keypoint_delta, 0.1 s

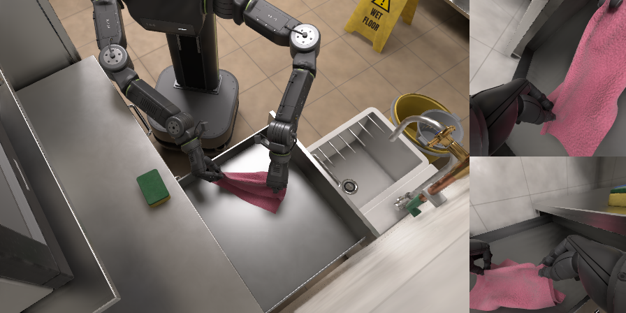R -49 1062 442, 75 64 -18, -21 -3 -98, 0, tips 13 32 106, 19 41 105, 7 41 107, -8 36 47, -18 35 43. L 128 1098 418, 17 98 -7, 27 2 96, 0, tips 10 -32 105, 20 -39 105, 3 -42 107, -8 -36 47, -18 -35 43. Camera 1141, 0 90 43, 100 0 0

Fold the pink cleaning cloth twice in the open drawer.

R503503503495507507496507506t501521492i498492496m497489494r500499500l500499500 L499518523499500503501500502t504479492i498506497m501511494r500500500l501501501
